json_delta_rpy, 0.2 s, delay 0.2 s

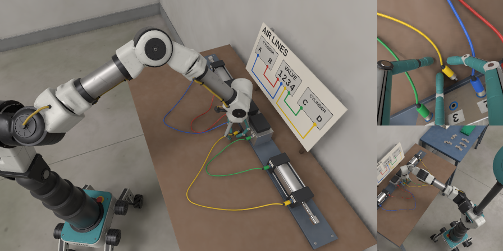R 309 -783 12, 0 0 -100, 82 -58 0, 29, tips 0 -21 199, 18 11 199, -18 10 200. Base. Camera -313 -689 968, 56 10 -82, 11 -99 -4

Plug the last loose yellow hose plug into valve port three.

{"arm": {"position": {"x": -0.1, "y": 0.5, "z": 0.1}, "grip": 0.00, "thumb": {"thumb_x": 0.0, "thumb_y": 2.9, "thumb_z": -0.8}, "index": {"index_x": -3.2, "index_y": -1.8, "index_z": -0.9}, "middle": {"middle_x": 2.0, "middle_y": -1.2, "middle_z": -0.5}}}
